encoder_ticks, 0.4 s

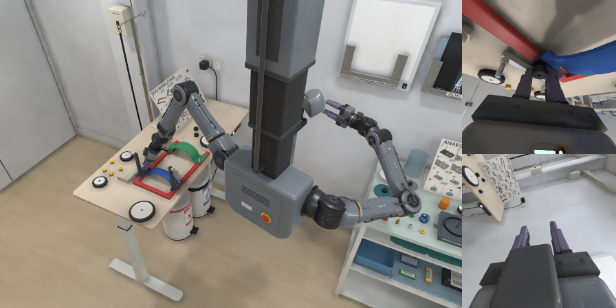R joints 75 40 -52 106 -28 22 -1, 512 28 1335, 9 99 6, 2 -6 100, 44. L joints -11 132 -86 109 -14 3 -133, -53 762 936, -36 34 -87, -68 -73 0, 29. Torso joints 387. Base. Camera -818 -484 2228, 58 48 -66, 63 -77 -1
2903,2508,1460,3253,1731,2302,2037,44,1922,3550,1065,3283,1885,2083,540,29,387,0,0,2048

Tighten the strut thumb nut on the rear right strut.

2903,2507,1460,3253,1732,2301,2038,44,1925,3560,1013,3317,1985,2010,394,44,387,0,0,2048
